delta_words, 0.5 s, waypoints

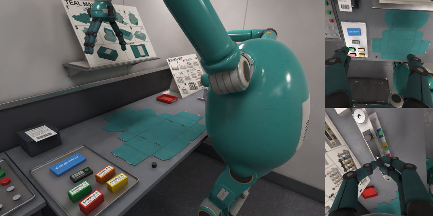R 367 279 1348, 2 100 1, 53 0 -85, 5, tips 0 -11 144, 12 14 146, -12 8 145. L -196 64 716, -1 100 0, 62 1 78, 126, tips 0 75 145, 12 -74 147, -12 -74 147. Base. Camera 461, 0 38 92, 100 0 0

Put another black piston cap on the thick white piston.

R left 6 down 31 away 5 tipnear 2 tipright 1 close 5t500516493i500483492m500492496 L right 0 B500500500
